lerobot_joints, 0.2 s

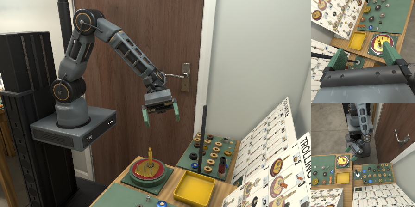R joints -5 20 115 -84 54 -38, 542 -107 249, 43 -77 -47, -90 -36 -23, 94. Torso joints 430. Base. Camera 761 -742 567, -33 87 -37, 93 36 1
{"j1.pos": -5.4, "j2.pos": 19.5, "j3.pos": 115.3, "j4.pos": -84.1, "j5.pos": 54.3, "j6.pos": -37.7, "grip.pos": 100, "t1.pos": 430.0, "forward.pos": 0.0, "left.pos": 0.0, "turn_left.pos": 0.0}

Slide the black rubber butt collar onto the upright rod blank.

{"j1.pos": -11.0, "j2.pos": 21.3, "j3.pos": 117.6, "j4.pos": -92.3, "j5.pos": 49.4, "j6.pos": -36.8, "grip.pos": 100, "t1.pos": 430.0, "forward.pos": 0.2, "left.pos": 0.0, "turn_left.pos": 0.0}
